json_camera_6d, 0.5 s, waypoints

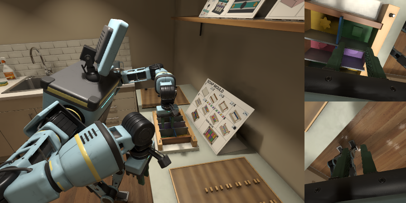R -29 252 519, 4 87 50, -38 47 -79, 22. L 86 134 874, 5 87 49, -99 10 -8, 40. Base. Camera 674, -4 -87 -49
{"right": {"position": [-0.029, 0.252, 0.519], "rotation": [0.923, 0.156, -0.352, -0.382, 0.472, -0.794], "gripper": 0.022}, "left": {"position": [0.086, 0.134, 0.874], "rotation": [0.120, 0.479, -0.870, -0.991, 0.104, -0.079], "gripper": 0.040}, "base": [0.000, 0.000, 0.000]}

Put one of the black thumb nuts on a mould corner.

{"right": {"position": [-0.029, 0.252, 0.520], "rotation": [0.923, 0.157, -0.351, -0.383, 0.471, -0.795], "gripper": 0.022}, "left": {"position": [0.077, 0.035, 1.048], "rotation": [0.562, 0.383, -0.733, -0.826, 0.310, -0.471], "gripper": 0.040}, "base": [0.000, 0.000, 0.000]}
